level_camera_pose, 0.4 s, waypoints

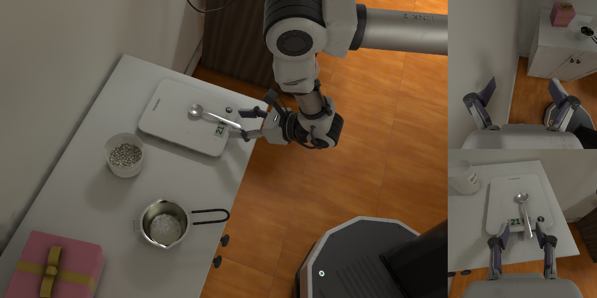R 129 905 562, -76 54 35, 42 -1 91, 52. L 306 678 -265, -76 62 21, 23 -4 97, 96. Camera 963, 9 88 47, 100 -10 0
R532726391424554535542499591052 L577670184424562521523496597096

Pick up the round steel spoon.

R533734393422551536542500591038
